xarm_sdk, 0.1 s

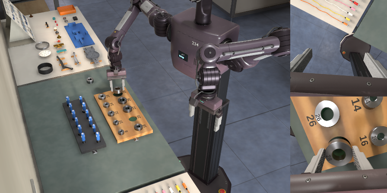R 224 -446 39, 10 13 -99, 82 -57 0, 57. L 428 321 401, 0 0 -100, 0 -100 0, 110. Base. Camera 1320 921 1350, -55 -56 -62, -71 70 -1
right.set_servo_cartesian([224.3, -446.3, 39.0, 179.8, -9.6, 55.1])
right.set_gripper_position(439)
left.set_servo_cartesian([427.9, 321.0, 400.5, -179.9, 0.1, 0.0])
left.set_gripper_position(850)
base.move(0.0, 0.0, 0.0)

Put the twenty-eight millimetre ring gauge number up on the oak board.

right.set_servo_cartesian([225.3, -444.9, 39.2, 179.8, -9.6, 55.1])
right.set_gripper_position(362)
left.set_servo_cartesian([428.0, 321.1, 400.6, -180.0, 0.1, 0.0])
base.move(0.1, 0.0, 0.0)
